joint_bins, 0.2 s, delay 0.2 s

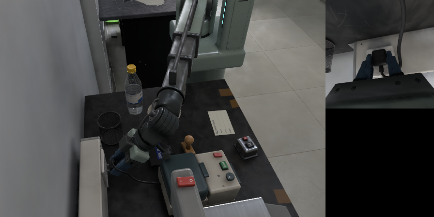R joints -68 91 112 134 -40 -76 73, 480 690 95, 67 0 -74, 0 100 0, 35. Camera 430 1193 818, -13 -70 -70, -98 18 0

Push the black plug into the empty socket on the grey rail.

129 128 129 129 128 129 127 1
